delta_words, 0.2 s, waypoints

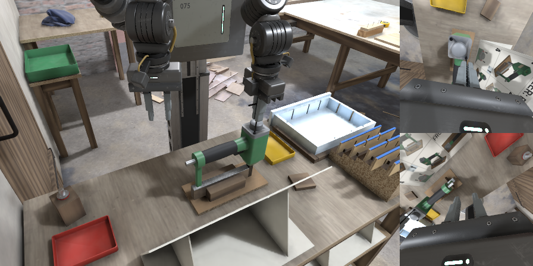R -93 359 532, 0 100 0, -100 0 -6, 28. L 158 412 607, 0 100 0, 41 0 -91, 3. Base. Camera 687, 0 61 79, 100 -1 0

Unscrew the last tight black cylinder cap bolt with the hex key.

R right 0 L right 0 cw 31 close 3 B500500500
